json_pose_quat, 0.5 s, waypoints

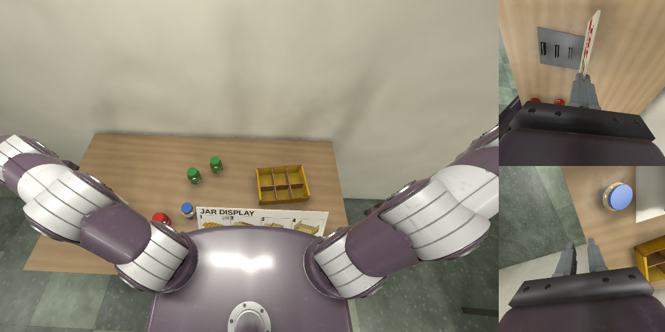R 207 -411 161, 0 0 -100, 16 99 0, 24. L 314 631 196, 1 0 -100, 100 -2 1, 2. Base. Camera 8 3 905, 51 1 -86, 3 -100 0
{"right": {"position": [0.207, -0.411, 0.161], "rotation": [0.000, 0.079, 0.997, 0.000], "gripper": 0.024}, "left": {"position": [0.314, 0.631, 0.196], "rotation": [0.004, 0.713, 0.701, 0.001], "gripper": 0.002}, "base": [0.000, 0.000, 0.000]}

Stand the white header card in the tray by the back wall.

{"left": {"position": [0.314, 0.580, 0.253], "gripper": 0.003}}
